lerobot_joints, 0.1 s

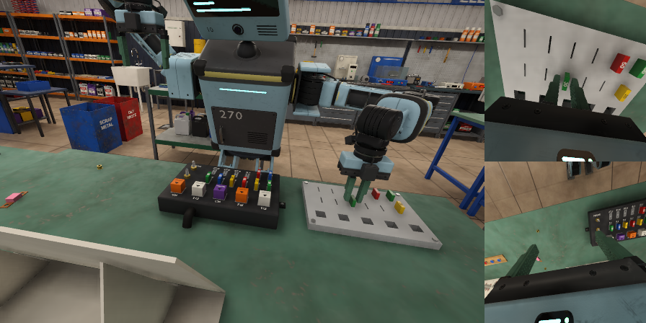R joints 20 136 43 115 -37 91 -133, 350 -253 335, 0 0 -100, 0 100 0, 110. L joints 111 72 -84 117 -92 90 -135, 438 362 42, 0 0 -100, 0 100 0, 21. Torso joints 382. Base. Camera 969 126 371, -89 -12 -44, -17 98 6
{"right_j1.pos": 19.9, "right_j2.pos": 136.4, "right_j3.pos": 43.1, "right_j4.pos": 114.6, "right_j5.pos": -37.1, "right_j6.pos": 91.3, "right_j7.pos": -132.5, "right_grip.pos": 100, "left_j1.pos": 111.5, "left_j2.pos": 71.8, "left_j3.pos": -83.9, "left_j4.pos": 117.0, "left_j5.pos": -92.3, "left_j6.pos": 90.3, "left_j7.pos": -134.9, "left_grip.pos": 19, "t1.pos": 382.4, "forward.pos": 0.0, "left.pos": 0.0, "turn_left.pos": 0.0}

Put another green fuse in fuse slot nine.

{"right_j1.pos": 19.9, "right_j2.pos": 136.4, "right_j3.pos": 43.1, "right_j4.pos": 114.6, "right_j5.pos": -37.1, "right_j6.pos": 91.3, "right_j7.pos": -132.5, "right_grip.pos": 100, "left_j1.pos": 110.8, "left_j2.pos": 72.0, "left_j3.pos": -84.0, "left_j4.pos": 117.2, "left_j5.pos": -92.8, "left_j6.pos": 89.6, "left_j7.pos": -134.9, "left_grip.pos": 28, "t1.pos": 382.5, "forward.pos": -0.2, "left.pos": 0.2, "turn_left.pos": 0.0}
